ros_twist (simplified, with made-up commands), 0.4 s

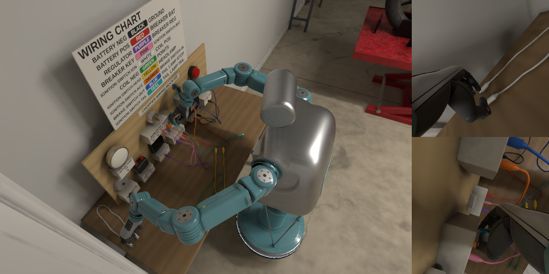R 627 83 1026, 43 80 -42, -15 -40 -90, 0, tips 10 38 103, 18 56 108, 6 45 63. L 514 592 835, -5 0 -100, -14 -99 0, 10, tips 18 -29 106, 18 -65 108, 6 -44 74. Base. Camera 15 678 1927, 35 -52 -78, -87 -49 -6

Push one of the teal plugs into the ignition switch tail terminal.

right_twist: {linear: {x: -0.089, y: 0.000, z: 0.004}, angular: {x: -0.01, y: -0.01, z: -0.01}}
right_gripper: {position: 0.000}
right_thumb: {thumb_x: 0.000, thumb_y: -0.013, thumb_z: 0.008}
right_index: {index_x: -0.003, index_y: 0.011, index_z: 0.009}
right_middle: {middle_x: 0.000, middle_y: 0.000, middle_z: 0.000}
left_twist: {linear: {x: 0.000, y: 0.000, z: 0.000}, angular: {x: 0.00, y: 0.00, z: 0.00}}
left_gripper: {position: 0.010}
left_thumb: {thumb_x: 0.000, thumb_y: 0.000, thumb_z: 0.000}
left_index: {index_x: 0.000, index_y: 0.000, index_z: 0.000}
left_middle: {middle_x: 0.000, middle_y: 0.000, middle_z: 0.000}
cmd_vel: {linear: {x: 0.000, y: 0.000}, angular: {z: 0.000}}
